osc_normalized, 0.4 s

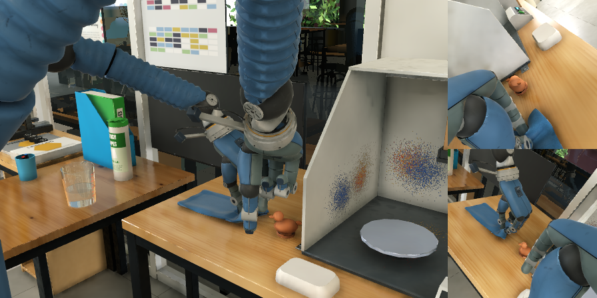R 590 -292 176, -4 10 -99, 93 38 0, 42, tips 26 28 198, 27 121 200, 11 70 120, -19 65 106. L 825 -73 28, 10 6 -99, -12 99 5, 0, tips 27 -60 197, 30 -89 199, 11 -70 112, -18 -65 100. Camera -74 -804 585, 71 64 -31, 66 -75 -3

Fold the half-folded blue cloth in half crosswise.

[0.000, 0.000, 0.000, 0.000, 0.000, 0.000, 0.45, 0.000, 0.000, 0.000, 0.000, 0.000, 0.000, 0.000, 0.000, 0.000, 0.000, 0.000, 0.000, -0.003, 0.064, 0.089, 0.000, 0.000, 0.000, 1.00, -0.003, -0.009, -0.001, -0.002, 0.009, -0.006, 0.000, -0.002, -0.050, 0.000, -0.012, -0.041]
